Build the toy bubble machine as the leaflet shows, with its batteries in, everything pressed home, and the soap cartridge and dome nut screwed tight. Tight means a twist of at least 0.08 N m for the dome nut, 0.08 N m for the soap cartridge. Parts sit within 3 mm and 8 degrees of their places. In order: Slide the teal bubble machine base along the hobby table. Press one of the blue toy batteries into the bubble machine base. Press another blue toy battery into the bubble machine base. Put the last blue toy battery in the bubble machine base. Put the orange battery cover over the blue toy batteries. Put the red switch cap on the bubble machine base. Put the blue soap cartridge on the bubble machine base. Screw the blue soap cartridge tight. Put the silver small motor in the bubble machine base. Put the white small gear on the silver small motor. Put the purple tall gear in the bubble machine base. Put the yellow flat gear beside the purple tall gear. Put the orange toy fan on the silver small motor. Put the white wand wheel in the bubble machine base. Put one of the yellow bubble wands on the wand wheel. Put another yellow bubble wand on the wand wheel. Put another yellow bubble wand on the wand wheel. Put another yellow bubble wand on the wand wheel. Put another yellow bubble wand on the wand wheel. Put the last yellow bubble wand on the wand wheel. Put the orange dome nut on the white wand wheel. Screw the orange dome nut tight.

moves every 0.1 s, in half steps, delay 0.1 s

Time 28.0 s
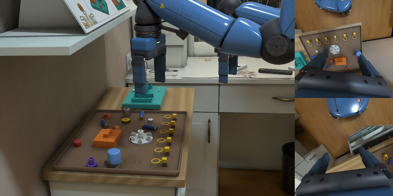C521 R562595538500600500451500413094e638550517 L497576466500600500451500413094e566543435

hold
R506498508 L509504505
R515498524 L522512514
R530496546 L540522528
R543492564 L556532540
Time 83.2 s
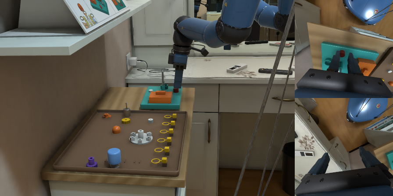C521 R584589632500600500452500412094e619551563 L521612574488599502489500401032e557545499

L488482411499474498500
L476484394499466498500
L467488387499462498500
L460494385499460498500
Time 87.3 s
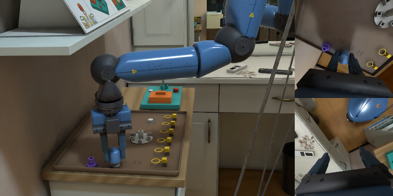C521 R584589632500600500452500412094e619551563 L472615449500600500598500521032e551549465

L552456539498500501500
L575456556
L590460570
L598466580499498498500
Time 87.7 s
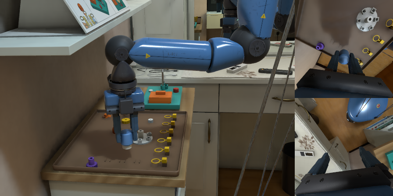C521 R584589632500600500452500412094e619551563 L482607457499600499598501520032e562551468

L599472584
L595474583499500498500
L589476585
L576474590
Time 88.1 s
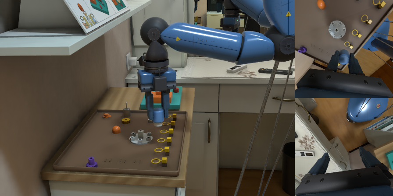C521 R584589632500600500452500412094e619551563 L506599477499600497598501521032e586549465

L562474597
L533478605
L503484611504500499500
L480496619
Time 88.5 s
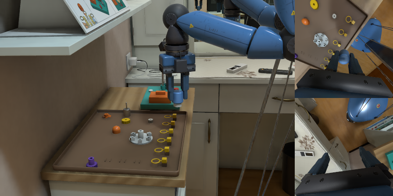C521 R585589632500600500452500412094e619551563 L516594496499600497598501521032e585549459

L467508624504500499500
L462516628
L462518628
L466518626
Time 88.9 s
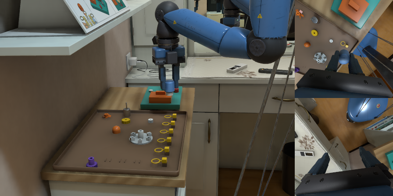C521 R584589632500600500452500412094e619551563 L509596525500600499598500521032e563551473

L468518626
L468520626
L468524626
L468526619
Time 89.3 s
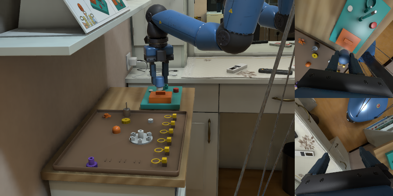C521 R584589632500600500452500412094e619551563 L502601552500600498598500521032e549546493

L471524612
L477522593
L486520570503500501500
L491520546
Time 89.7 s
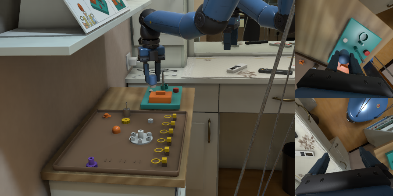C521 R584589632500600500452500412094e619551563 L496606574500600498598500521032e540536511

L494520525
L498512511
hold
hold
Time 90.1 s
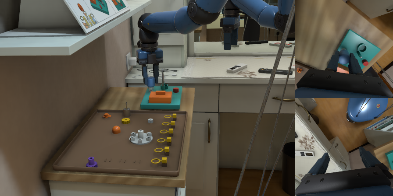C521 R584589632500600500452500412094e619551563 L495610579500600499598500521032e538532515

hold
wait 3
L497504499
L496510499
L498512501
